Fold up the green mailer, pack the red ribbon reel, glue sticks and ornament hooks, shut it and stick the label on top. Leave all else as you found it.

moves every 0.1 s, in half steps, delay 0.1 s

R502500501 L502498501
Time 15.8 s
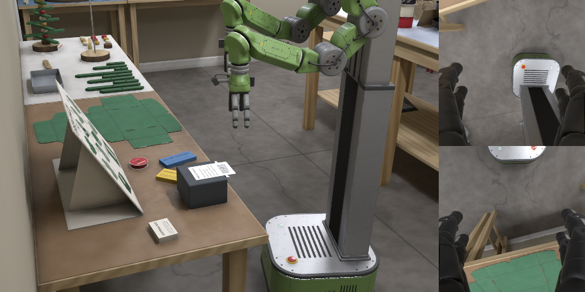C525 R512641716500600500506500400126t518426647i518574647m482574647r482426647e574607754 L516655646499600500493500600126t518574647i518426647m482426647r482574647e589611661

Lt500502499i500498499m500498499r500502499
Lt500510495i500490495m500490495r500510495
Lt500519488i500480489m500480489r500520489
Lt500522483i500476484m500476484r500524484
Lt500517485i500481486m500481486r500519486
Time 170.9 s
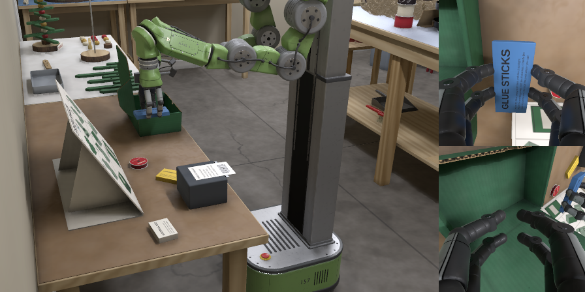C525 R432651704492571430524433430014t519485647i518514647m482515647r482485647e508635760 L441651644501600501536500407043t518530646i518471646m482471646r482530646e515608660

B513511498
hold
hold
hold
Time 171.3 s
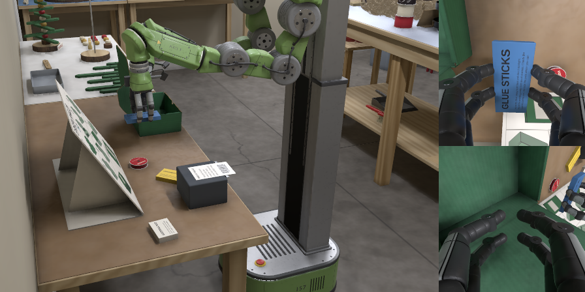C525 R428651697492571430523433430014t519485647i518514647m482515647r482485647e505635752 L437651637501600501535500406043t518530646i518471646m482471646r482530646e511608653

hold
hold
hold
hold
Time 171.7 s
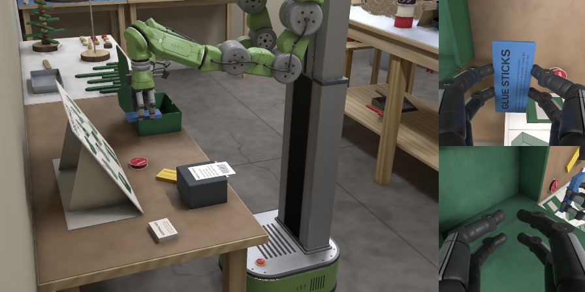C525 R428650698492570429523432430014t519485647i518514647m482515647r482485647e504635752 L437650638501600500535500406043t518530646i518471646m482471646r482530646e511608653

hold
hold
hold
R506476536 L522500533
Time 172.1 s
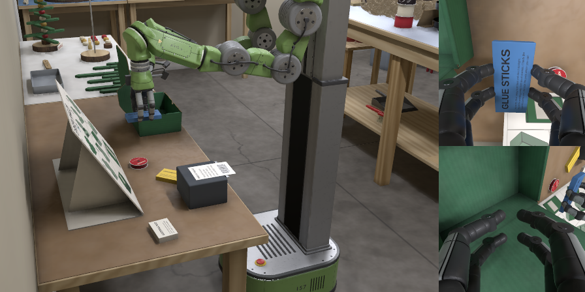C525 R428650698492570429523433430014t519485647i518514647m482515647r482485647e504635752 L437650638501600500535500406043t518530646i518471646m482471646r482530646e511608653

R509454572 L543502567
R514444590 L552498585
R514446590 L550496592
R512450582 L529500598
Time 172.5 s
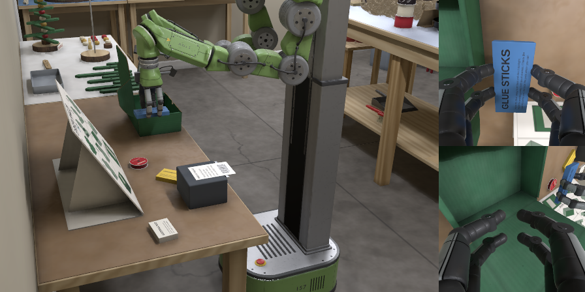C525 R430643710491570429523432430014t519485647i518515647m482515647r482485647e505631756 L444651650500600500535500406043t518530646i518471646m482471646r482530646e519610658

R508456569e489472518 L503504601
R502474541 L481506599
L467506595502502499500
L462502592
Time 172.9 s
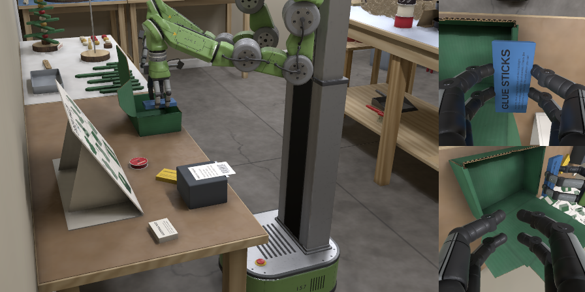C525 R432634725491570429523432430014t519485647i518515647m482515647r482485647e505626759 L446651671501600500535499406043t518530646i518471646m482471646r482530646e521609666

L464502590e459492537
R506498500 L468512582
L473528571
L482548547
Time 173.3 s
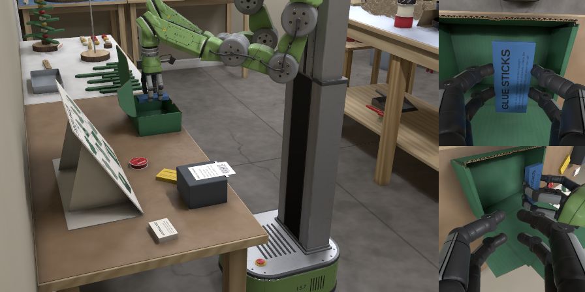C525 R431634725492570429523432430014t519485647i518515647m482515647r482485647e504626759 L438653691502600500534499406043t518530646i518471646m482471646r482530646e512607675

L492564521
L499566504
L504562499t500469488m500544478r500456480
L503552497t500470488i500543479m500543479r500457480
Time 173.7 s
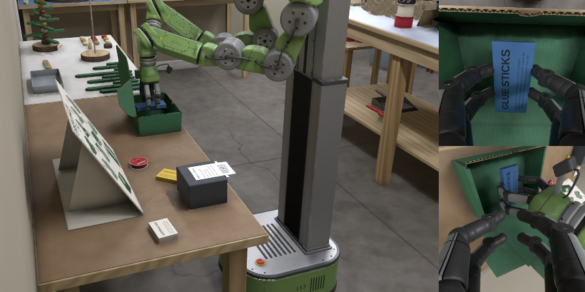C525 R431634725492570429523432430014t519485647i518515647m482515647r482485647e505626759 L435666698502600500534499406043t518530646i518471646m482471646r482530646e509613678

L503542497t500477493i500534487m500534487r500466488
L504530499t500492498i500512497m500513497r500488497
R502498499 L504516499t500501500i500499500m500500501r500501500
Lt500501500i500499500m500499500
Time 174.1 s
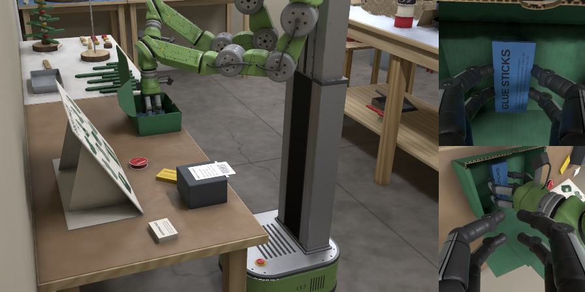C525 R432634725492570429523432430014t519485647i518515647m482515647r482485647e505626759 L435676698501600500534500406044t518531646i518471646m482470646r482530646e510618678

Lt500501500i500499500m500499500r500501500
L502498499t500502500i500499500m500498499r500501500
Lt500504500i500495500m500495500r500505500
Lt500504500i500494500r500505500
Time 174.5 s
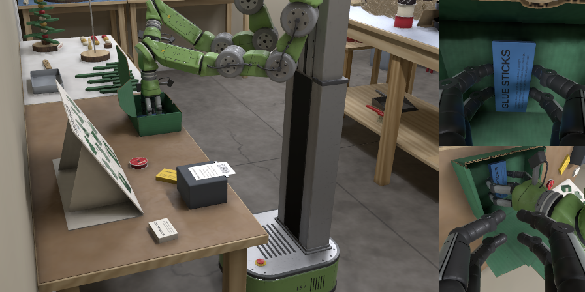C525 R431634725492570429523432430014t519485647i518515647m482515647r482485647e504625759 L435676698501600500534500406049t518533646i518468646m482468646r482533647e511618678

Lt500502500r500503500
Li500498500
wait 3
L502496499
L502490499
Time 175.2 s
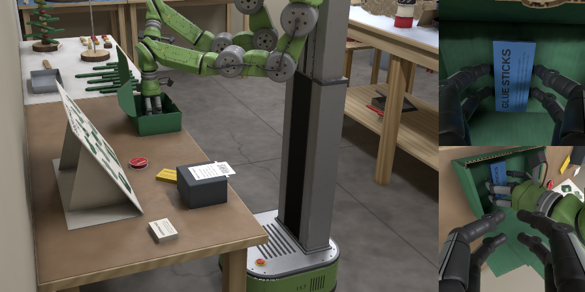C525 R431634725492570429523432430014t519485647i518515647m482515647r482485647e504625759 L435676698501600500534500406058t518537646i518463646m482463646r482537646e511618678

L502470499
L504444499e496478501
L505416496e494468500
L509402487t500501500i500499500m500498500r500501500
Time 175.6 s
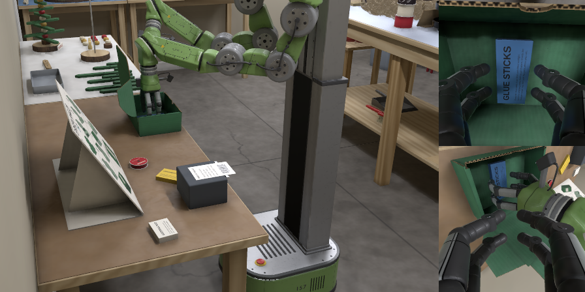C525 R431634725492570429523432430014t519485647i518515647m482515647r482485647e504625759 L435670698500600500534500406058t518537646i518463646m482463646r482537646e510616678

L524418455500498500500
L541448421499494498500t500503500i500498500m500498500r500503500
L549478398499492498500
L553498389499490498500t500503500i500497500m500497500r500503500
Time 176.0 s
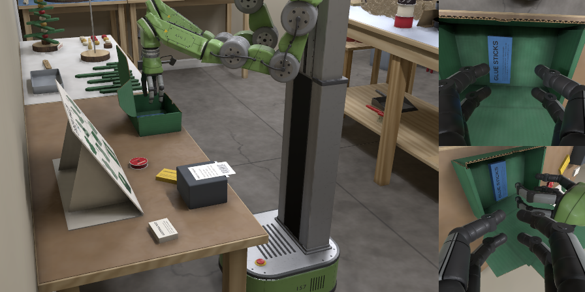C525 R431634725492570429523432430014t519485647i518515647m482515647r482485647e505625759 L440653689500600501536501407060t518538646i518462646m482462646r482538646e515609673

L545506385499490498500
Re498498501 L533506384499490498500t500502500i500497500m500497500r500503500e521522458
Re500496500 L512506384499490496500r500502500e498520459
L493508383499490496500t500502500i500497500m500498500r500503500
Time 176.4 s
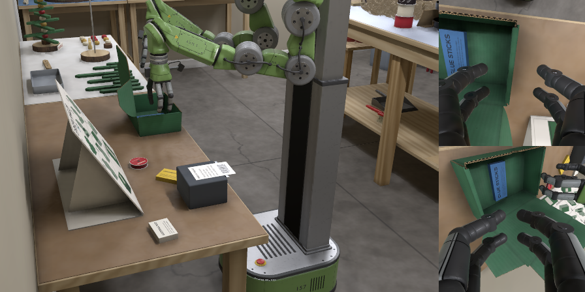C525 R432634725492570429523432430014t519485647i518515647m482515647r482485647e505625759 L448653664499600501543501410065t518541646i518460646m482459646r482541646e524613664

L481504385498490499500m500498500
L477504386498490501500t500502500i500497500m500497500r500502500
L476502388498492501500t500502500r500502500
L477502392498492501500t500502500m500498500r500502500
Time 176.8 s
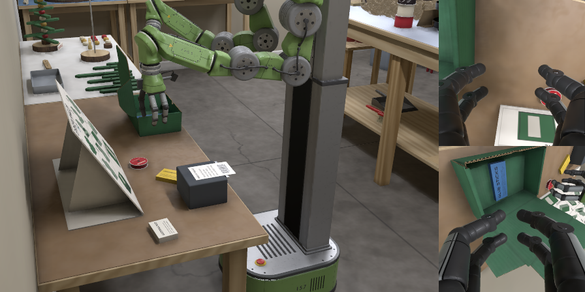C525 R431634725492570429523432430014t519485647i518515647m482515647r482485647e505625759 L444654639501600501549500413070t518543646i518457646m482457646r482543646e518613654

L480502397499492502500t500502500i500498500m500498500r500502500
L482504403499492502500t500502500m500498500r500502500
L482504409499492502500i500498500r500502500
L483504420496492501500
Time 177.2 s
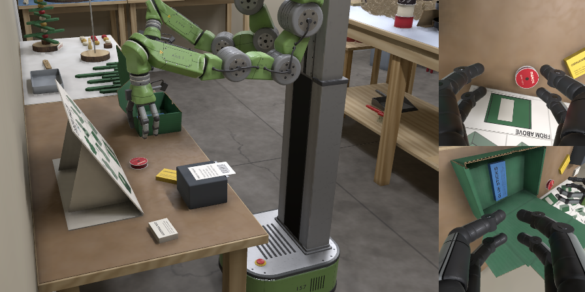C525 R431634725491570429523433430014t519485647i518515647m482515647r482485647e505625759 L439655617501600502554501416074t518545646i518455646m482455646r482545646e509610643

L490502453
hold
L502498501499500502500
hold
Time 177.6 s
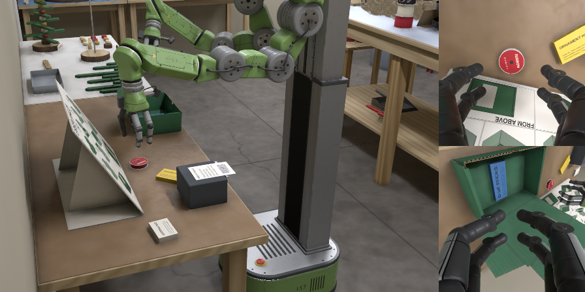C525 R431634725492570430523433430014t519485647i518515647m482515647r482485647e505625759 L436656606501600501557500418076t518546646i518454646m482454646r482546646e505608637

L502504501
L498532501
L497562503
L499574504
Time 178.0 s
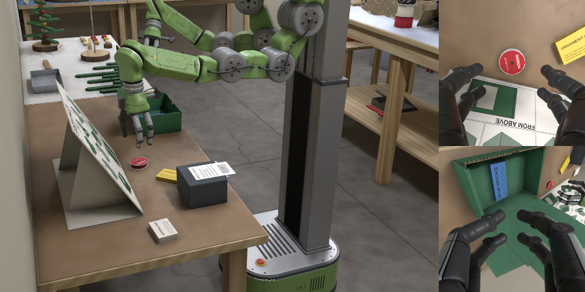C525 R432634725492570429523433430014t519485647i518515647m482515647r482485647e505625759 L436659606501600500557500418076t518546646i518454646m482454646r482546646e506610637

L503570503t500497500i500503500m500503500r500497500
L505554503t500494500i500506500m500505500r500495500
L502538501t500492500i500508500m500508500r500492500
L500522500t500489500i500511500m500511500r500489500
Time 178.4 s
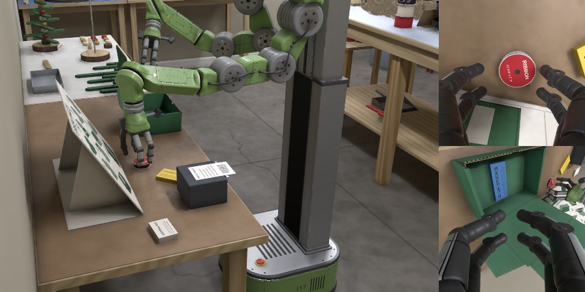C525 R431634725492570429523433430014t519485647i518515647m482515647r482485647e505625759 L435674607501600500557500418071t518543646i518456646m482456646r482544646e506618638

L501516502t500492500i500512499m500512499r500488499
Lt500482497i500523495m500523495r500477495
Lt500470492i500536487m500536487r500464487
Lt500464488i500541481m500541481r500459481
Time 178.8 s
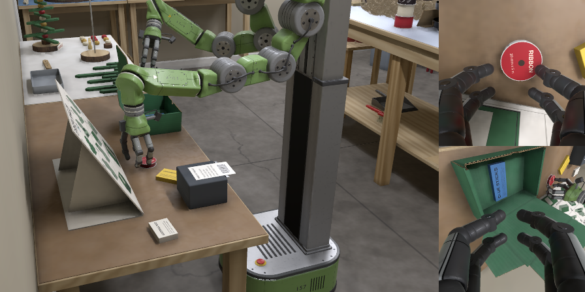C525 R432634725491570429523433430014t519485647i518515647m482515647r482485647e505625759 L435675606501600499557498418047t519535645i518472645m482472645r482529645e506618638

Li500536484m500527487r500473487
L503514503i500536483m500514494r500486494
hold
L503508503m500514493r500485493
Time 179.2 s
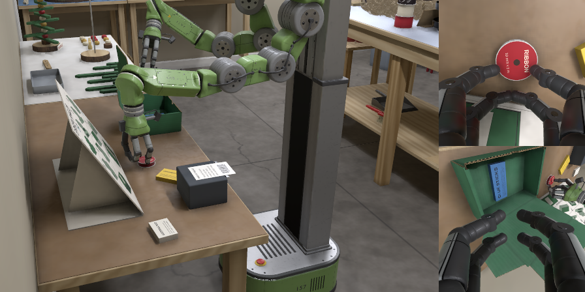C525 R432634725492570429523433430014t519485647i518515647m482515647r482485647e505625759 L435675606501600499557499418038t519530645i518477644m482495638r482506638e506618638

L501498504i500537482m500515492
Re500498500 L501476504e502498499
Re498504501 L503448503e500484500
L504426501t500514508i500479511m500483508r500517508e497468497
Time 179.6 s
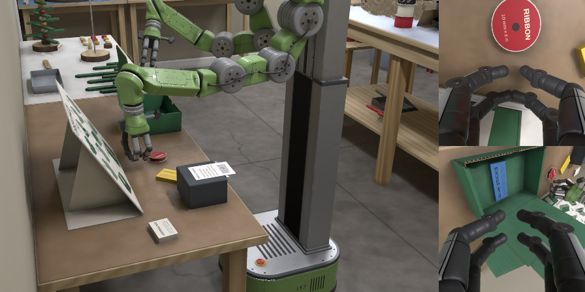C525 R431634725492570429523433430014t519485647i518515647m482515647r482485647e505625759 L435673607501600500557500418000t519509638i518498636m482495638r482505639e506618638

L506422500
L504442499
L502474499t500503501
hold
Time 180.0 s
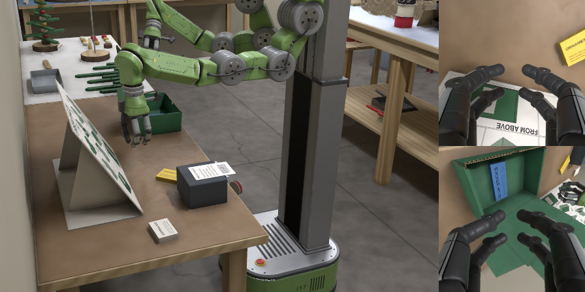C525 R432634725491570429523433430014t519485647i518515647m482515647r482485647e505625759 L435659607500600500557500418025t519521646i518480646m482480646r482520646e506611638

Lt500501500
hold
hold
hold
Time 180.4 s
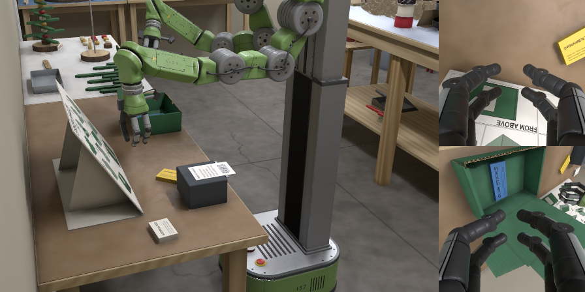C525 R431634725492570429523433430014t519485647i518515647m482515647r482485647e505625759 L435658607501600500557500418029t519522646i518478647m482478646r482522647e505610637

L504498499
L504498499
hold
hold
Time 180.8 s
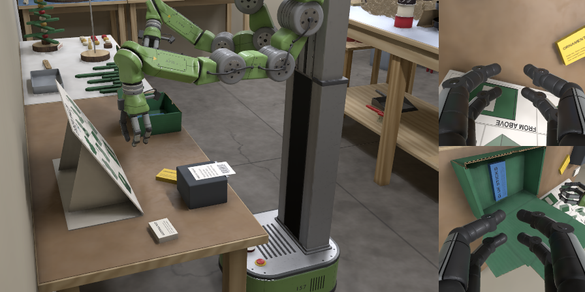C525 R432634725492570429523433430014t519485647i518515647m482515647r482485647e505625759 L436658606501600500557500418029t519523646i518478647m482478646r482522647e505610637

L521496487500458500500t500503500i500497500m500496500r500503500
L538494474500418500500
L547494468500402500500t500508500i500492500m500492500r500508500
L548496465500398500500t500502500i500497500m500497500r500503500
